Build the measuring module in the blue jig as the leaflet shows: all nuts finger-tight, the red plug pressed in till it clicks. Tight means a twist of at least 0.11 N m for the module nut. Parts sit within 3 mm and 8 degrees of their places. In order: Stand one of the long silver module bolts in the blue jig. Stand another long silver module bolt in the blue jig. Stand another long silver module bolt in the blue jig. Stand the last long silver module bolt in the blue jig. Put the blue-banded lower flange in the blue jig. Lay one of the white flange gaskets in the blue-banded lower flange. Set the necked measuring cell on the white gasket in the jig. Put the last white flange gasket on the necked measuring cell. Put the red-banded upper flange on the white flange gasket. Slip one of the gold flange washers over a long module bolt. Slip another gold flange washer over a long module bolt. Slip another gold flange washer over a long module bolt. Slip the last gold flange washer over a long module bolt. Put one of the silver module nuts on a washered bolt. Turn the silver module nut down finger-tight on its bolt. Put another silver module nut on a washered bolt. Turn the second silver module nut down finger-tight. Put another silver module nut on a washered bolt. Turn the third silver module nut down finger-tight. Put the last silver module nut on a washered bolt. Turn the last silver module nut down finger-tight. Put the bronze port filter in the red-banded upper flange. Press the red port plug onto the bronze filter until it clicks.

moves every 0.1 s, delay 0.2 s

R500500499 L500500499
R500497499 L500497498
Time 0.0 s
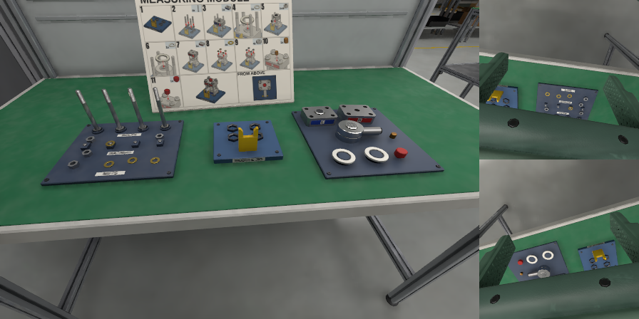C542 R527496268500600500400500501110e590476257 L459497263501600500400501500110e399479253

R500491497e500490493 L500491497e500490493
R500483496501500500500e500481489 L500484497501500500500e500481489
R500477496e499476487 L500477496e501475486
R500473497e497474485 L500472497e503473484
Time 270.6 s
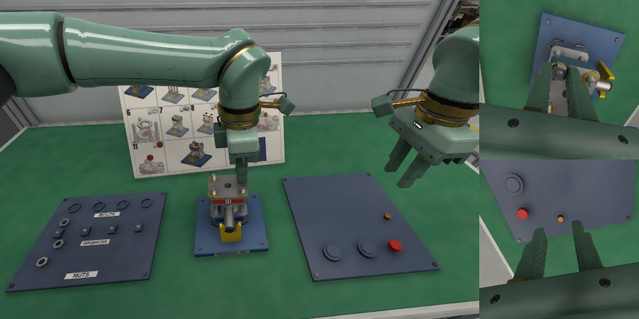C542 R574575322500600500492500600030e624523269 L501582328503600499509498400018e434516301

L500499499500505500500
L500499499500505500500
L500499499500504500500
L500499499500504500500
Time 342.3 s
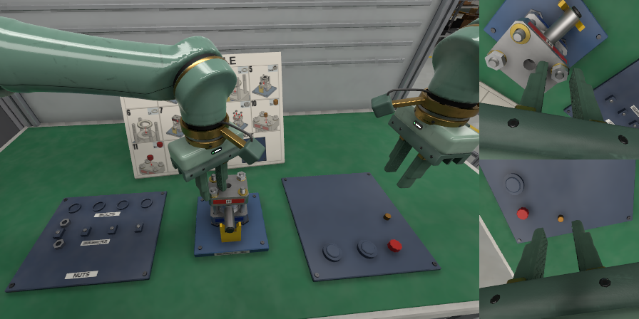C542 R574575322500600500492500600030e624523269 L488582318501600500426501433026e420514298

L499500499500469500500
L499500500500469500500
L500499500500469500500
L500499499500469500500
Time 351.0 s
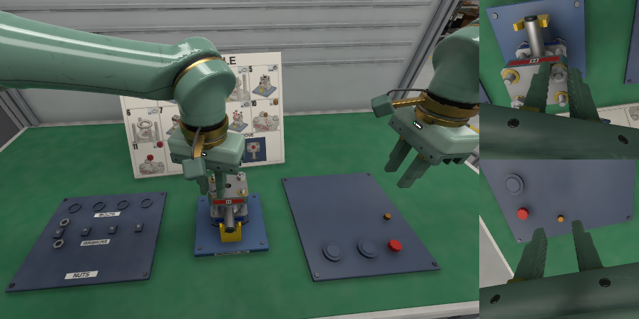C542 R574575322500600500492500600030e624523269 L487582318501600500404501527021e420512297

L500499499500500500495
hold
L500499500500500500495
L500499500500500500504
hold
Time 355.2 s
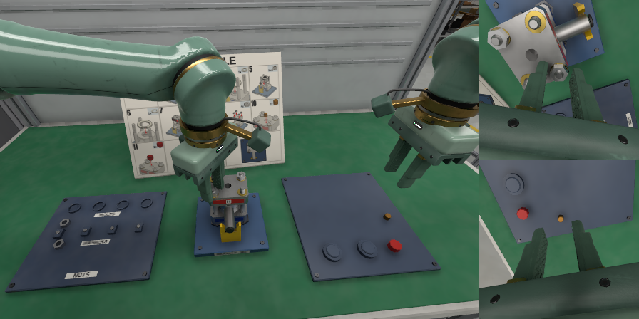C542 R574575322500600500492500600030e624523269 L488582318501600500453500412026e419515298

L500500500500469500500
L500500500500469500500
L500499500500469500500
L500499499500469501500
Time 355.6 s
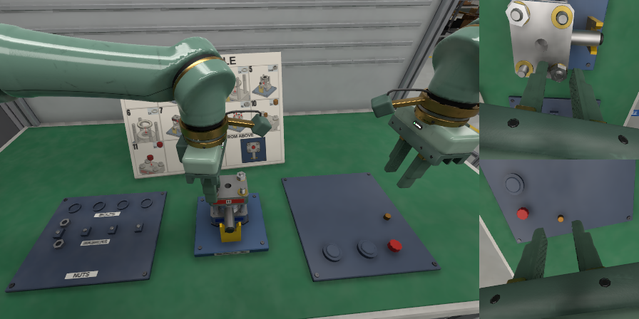C542 R574575322500600500492500600030e624523269 L488582318501600500497500400026e419516298

L500499499500469501500
L500500499500469500500
L500500500501469500500
L500500500500469500500
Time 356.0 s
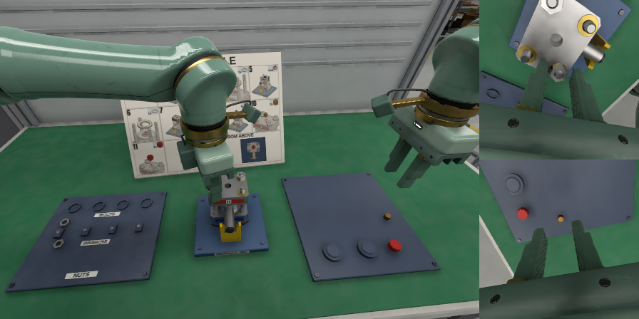C542 R574575322500600500492500600030e624523269 L488582318500600500542500409026e419518299

L501499499500469500500
L500499500500469500500
L500500500500470500500
L500500499500469500500
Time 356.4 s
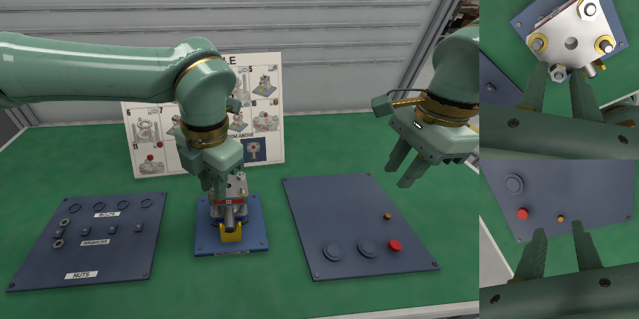C542 R574575322500600500492500600030e624523269 L488582318500600500579500438026e418519299

L499500499500476500500
L499499499500489500500
hold
hold
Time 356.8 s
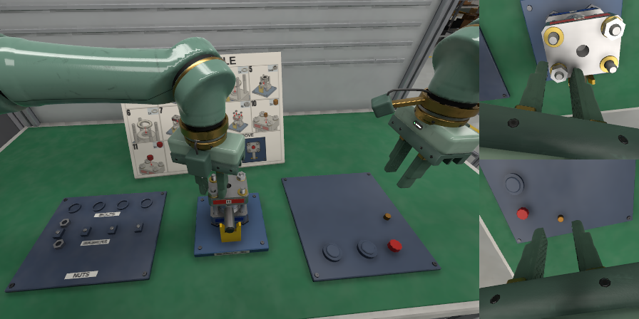C542 R574575322500600500492500600030e624523269 L488582318500600500596500472026e418521299

L500500500500500500500
L500500500
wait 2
L500499499500500500495
hold
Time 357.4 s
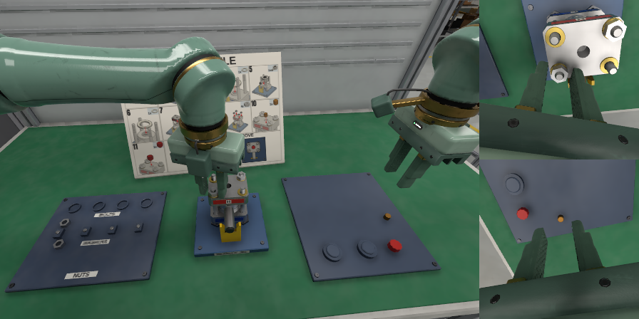C542 R574575322500600500492500600030e624523269 L488582318500600500596500473026e418521299

L500499499500500500495
hold
L500500500500500500495
hold
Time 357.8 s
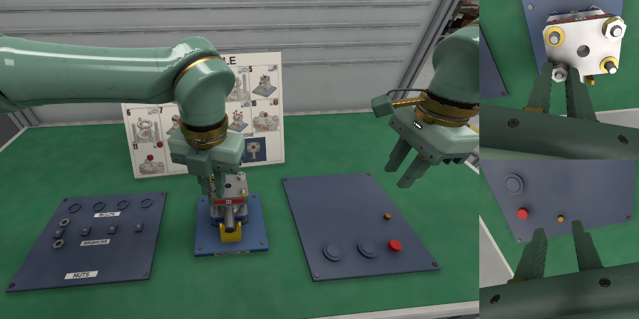C542 R574575322500600500492500600030e624523269 L488582318500600500596500473017e418521299

L500500500501500500495
L500500500501500500504
L500500500500500500500
hold
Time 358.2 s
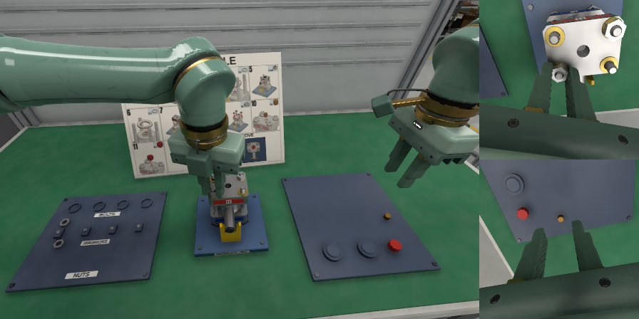C542 R574575322500600500492500600030e624523269 L488582318500600500596500473016e418521299

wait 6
L500499499
hold
hold
hold
L500499499500504500500
L500499499500510500500
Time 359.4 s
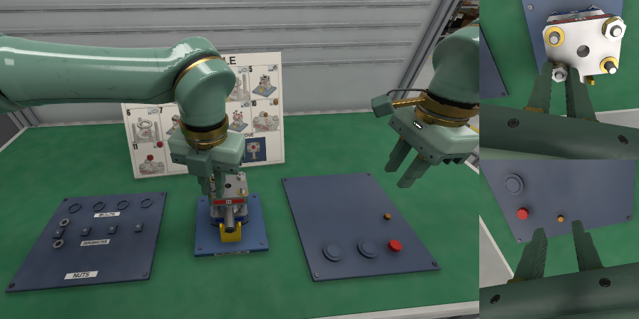C542 R574575322500600500492500600030e624523269 L488582318500600500596500473016e418521299

L500499500500514500500
L500499500500515500500
L500499499500515500500
L500499499500516500500
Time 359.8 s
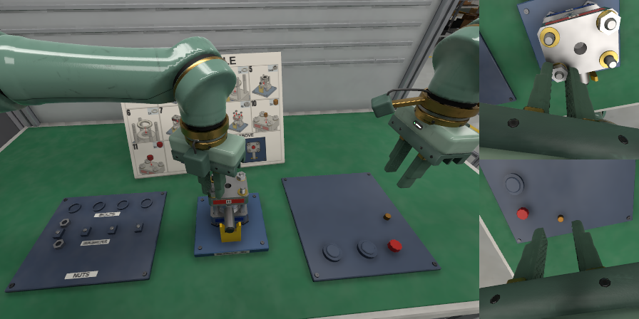C542 R574575322500600500492500600030e624523269 L488582318500600500591500459016e418520299

L500499499500516500500
L500499499500515500500
L500499499500515500500
L500499500500516500500
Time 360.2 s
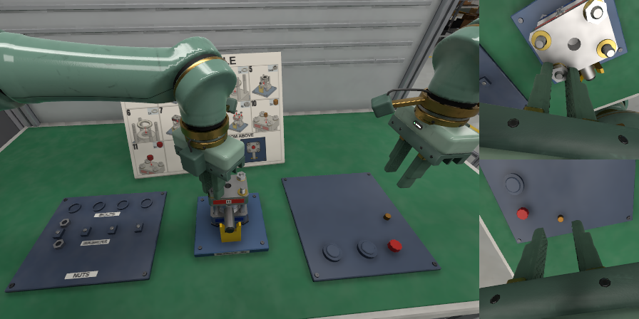C542 R574575322500600500492500600030e624523269 L488582318500600500579500439016e418519299

L500499500500516500500
L500499499500515500500
L500499499500515500500
L500499499500516500500
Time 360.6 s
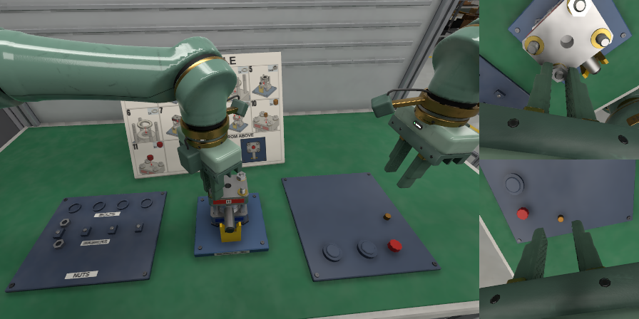C542 R574575322500600500492500600030e624523269 L488582318500600500563500422016e419519299

L500499499500516500500
L500499499500515499500
L500499499500515499500
L500499499500516500500
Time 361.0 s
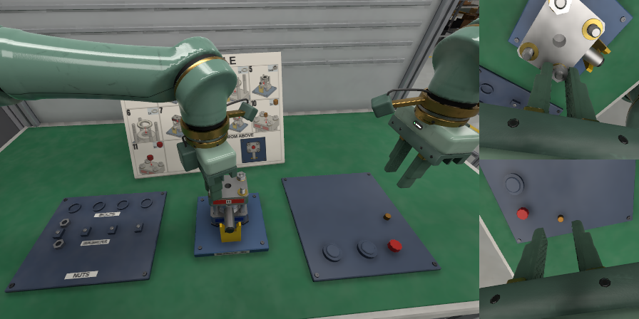C542 R574575322500600500492500600030e624523269 L488582318500600500543500410016e419518299

L500499499500512500500
L500499499500506500500
hold
hold
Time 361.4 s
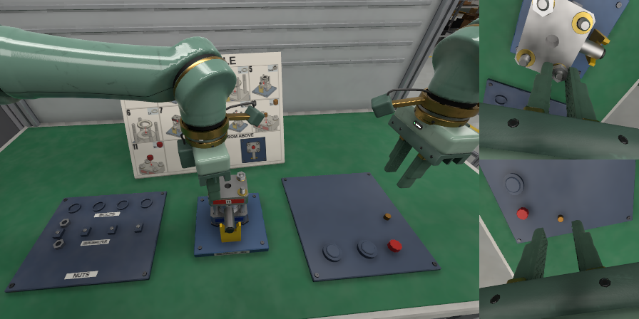C542 R574575322500600500492500600030e624523269 L488582318500600500525500403016e419517299

L500499499500502500500
L500499499500515500500
L500500499500530500500
L500500499500536500500
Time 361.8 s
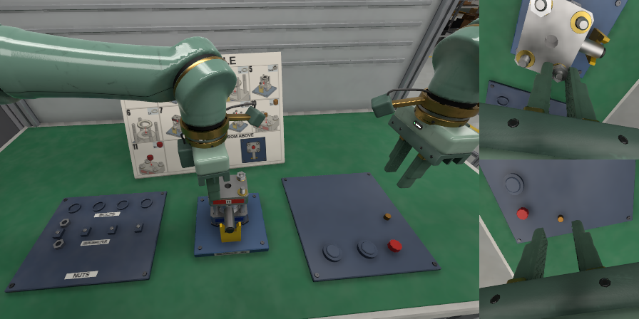C542 R574575322500600500492500600030e624523269 L488582318500600500521500402016e419517299

L500500499500537500500
L500500499500538500500
L500499499500538499500
L500499499500537499500
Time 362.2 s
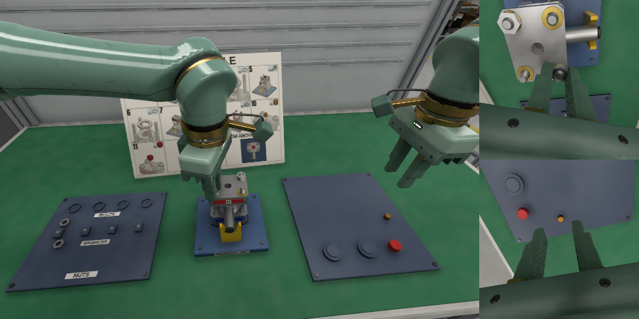C542 R574575322500600500492500600030e624523269 L488582318500600500468500405016e419516298

L500499499500537500500
L500499499501538500500
L500499499500538500500
L500499500500537500500
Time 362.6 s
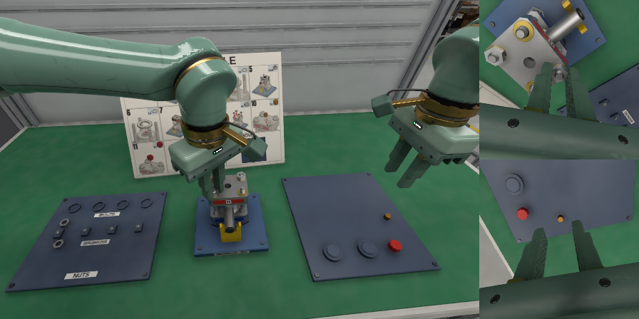C542 R574575322500600500492500600030e624523269 L488582318501600500423500436016e420514298

L500499500500537500500
L500499500500538500500
L500500500500538500500
L500499499501535500500
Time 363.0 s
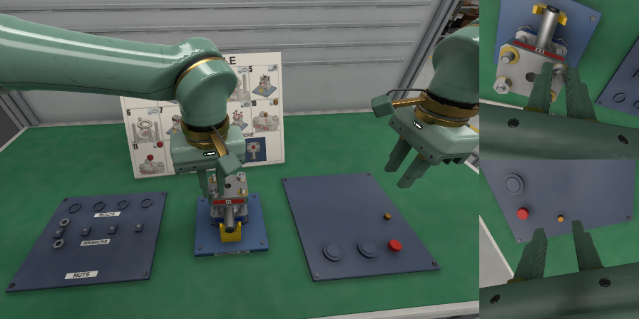C542 R574575322500600500492500600030e624523269 L488582318501600499401501487016e420513298

L500499499500522500500
hold
hold
hold
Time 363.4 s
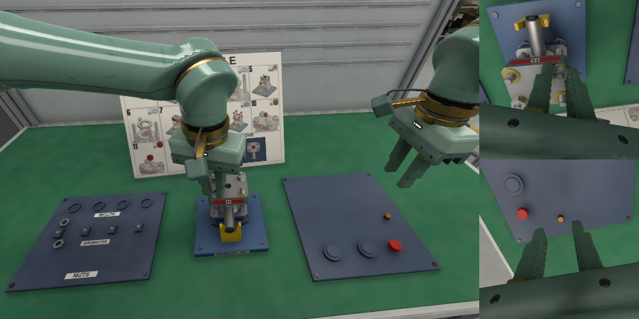C542 R574575322500600500492500600030e624523269 L488582318500600499404501526016e420512297

L500499499500500500515
L500499499500500500510
hold
hold
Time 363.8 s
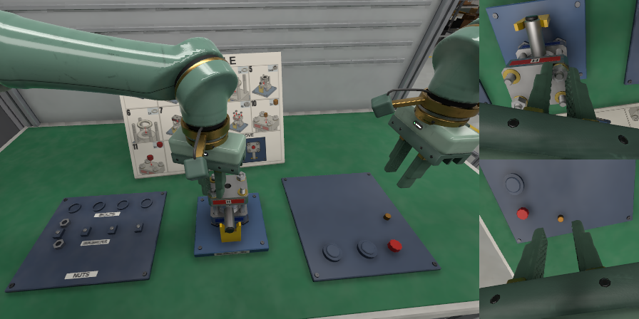C542 R574575322500600500492500600030e624523269 L488582318500600499404501527029e421512297

hold
hold
hold
hold
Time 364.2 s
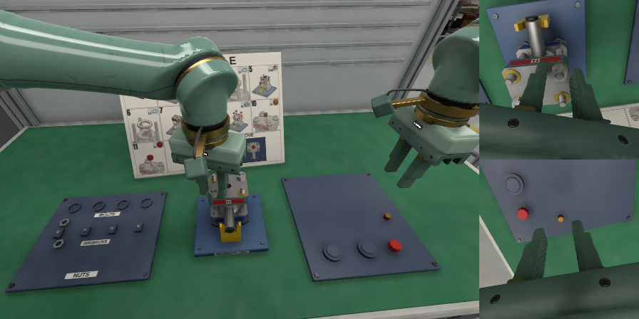C542 R574575322500600500492500600030e624523269 L488582318500600499404501527026e421512297

hold
hold
hold
hold
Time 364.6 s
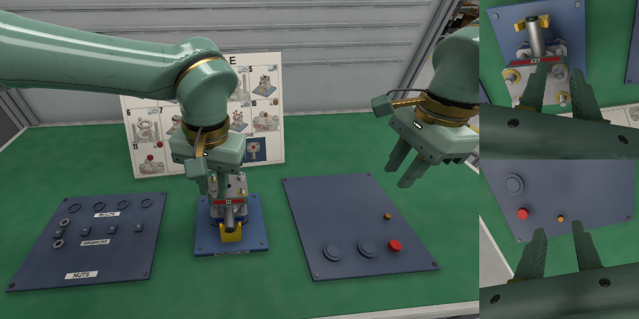C542 R574575322500600500492500600030e624523269 L488582318500600499404501527026e421512297

hold
hold
L500500500500493500500
L500500500500481500500
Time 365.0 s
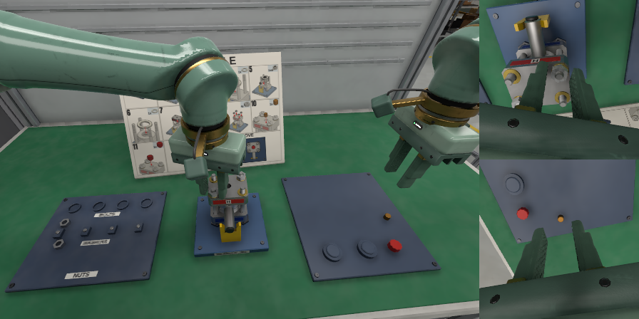C542 R574575322500600500492500600030e624523269 L488582318500600499404501527026e421512297

L500500499500472500500
L500499499500469500500
L500499500500469500500
L499500500500469500500
